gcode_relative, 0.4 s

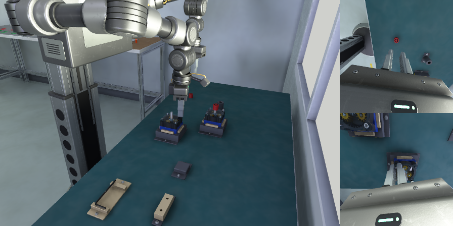R 497 -18 88, 1 0 -100, 38 -93 1, 7. L 387 304 146, 0 0 -100, 100 -3 0, 20. Base. Camera 864 -739 515, -44 77 -47, 86 50 1

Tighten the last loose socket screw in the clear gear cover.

T1 G91 G1 X0.1 Y0.0 Z0.0 A0.2 B0.6 C-0.2 S22.1
